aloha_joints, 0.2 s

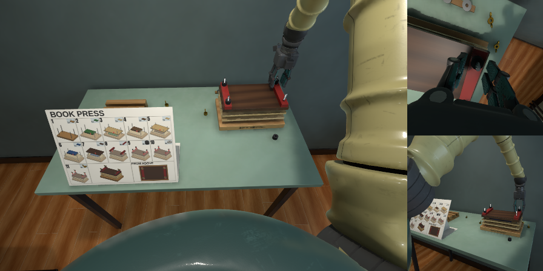R joints 131 15 -20 88 8 -42 -19, 773 -538 166, 0 0 -100, -19 -98 0, 44. Torso joints 680. Head -14 52. Camera 123 -19 722, 60 -15 -78, -25 -97 0
[2.289, 0.263, -0.341, 1.536, 0.135, -0.729, -0.327, 0.39, 0.680, -0.251, 0.902]

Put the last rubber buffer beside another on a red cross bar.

[2.297, 0.261, -0.344, 1.537, 0.134, -0.736, -0.326, 0.39, 0.681, -0.250, 0.902]
